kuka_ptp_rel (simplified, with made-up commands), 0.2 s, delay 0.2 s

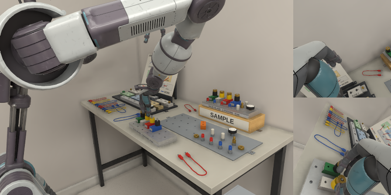R joints 123 27 -138 116 -139 12 -123, 559 41 949, 3 6 -100, 35 94 6, 26, tips 21 35 153, 34 81 155, 9 82 154. L joints 91 35 -45 102 52 -105 45, 752 161 1325, 0 0 -100, -100 0 0, 119, tips 22 14 152, 30 -130 154, 6 -130 154. Torso joints 534. Camera -126 -869 1372, 58 76 -29, 78 -62 -7

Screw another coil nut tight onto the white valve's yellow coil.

R: PTP_REL {A1 -0.10, A2 0.11, A3 0.25, A4 0.05, A5 0.67, A6 0.24, A7 -0.76}
R: GRIP(22.0)
R: SET_thumb({thumb_x -0.1, thumb_y 3.6, thumb_z 0.0})
R: SET_index({index_x 0.0, index_y -2.5, index_z 0.1})
R: SET_middle({middle_x 0.0, middle_y -3.5, middle_z 0.0})
L: PTP_REL {A1 0.00, A2 0.08, A3 0.07, A4 0.07, A5 0.05, A6 -0.01, A7 -0.01}
